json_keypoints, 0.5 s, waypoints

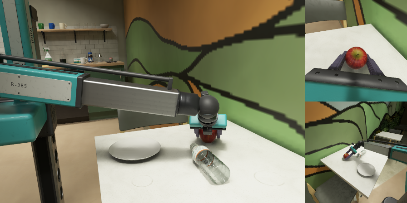R 65 851 755, -66 38 -64, 50 87 0, 73. Camera 883 392 1118, -94 26 -23, 27 96 -4
{"arm": {"points": [144.9, 804.7, 832.5, 42.3, 810.7, 755.1, 88.6, 891.1, 755.5]}}

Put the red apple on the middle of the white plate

{"arm": {"points": [146.1, 793.1, 859.8, 44.8, 797.4, 782.4, 85.4, 874.1, 782.1]}}
